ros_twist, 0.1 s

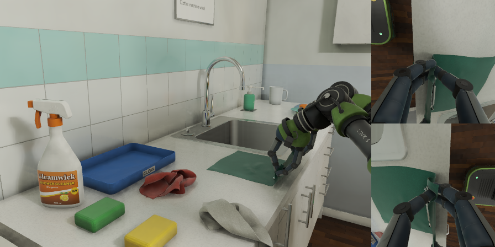R 480 -321 53, 22 0 -98, -97 -5 -22, 0, tips 0 -4 146, 12 4 147, -12 5 147. L 485 -129 53, 25 -1 -97, 97 -1 25, 0, tips 0 3 146, 12 -4 147, -12 -4 147. Base. Camera 285 687 381, 52 -82 -24, -84 -54 1

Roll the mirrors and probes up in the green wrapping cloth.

right_twist: {linear: {x: 0.041, y: -0.017, z: 0.024}, angular: {x: -0.01, y: 0.18, z: 0.01}}
right_gripper: {position: 0.001}
right_thumb: {thumb_x: 0.000, thumb_y: 0.000, thumb_z: 0.000}
right_index: {index_x: 0.000, index_y: 0.000, index_z: 0.000}
right_middle: {middle_x: 0.000, middle_y: 0.000, middle_z: 0.000}
left_twist: {linear: {x: 0.034, y: -0.005, z: 0.025}, angular: {x: -0.01, y: 0.28, z: -0.01}}
left_gripper: {position: 0.000}
left_thumb: {thumb_x: 0.000, thumb_y: 0.000, thumb_z: 0.000}
left_index: {index_x: 0.000, index_y: 0.000, index_z: 0.000}
left_middle: {middle_x: 0.000, middle_y: 0.000, middle_z: 0.000}
cmd_vel: {linear: {x: 0.000, y: 0.000}, angular: {z: 0.00}}
